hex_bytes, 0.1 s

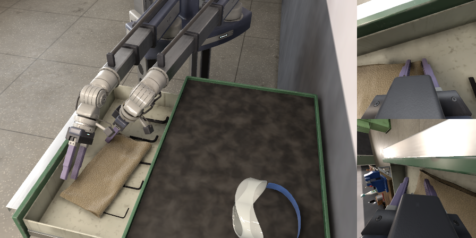R -313 786 632, -27 66 -70, 25 75 61, 42. L -225 830 838, -51 85 15, 40 7 92, 31. Camera 1687, 0 67 74, 100 0 0

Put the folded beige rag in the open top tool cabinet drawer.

8008008008008008007AB800800800800800800A63
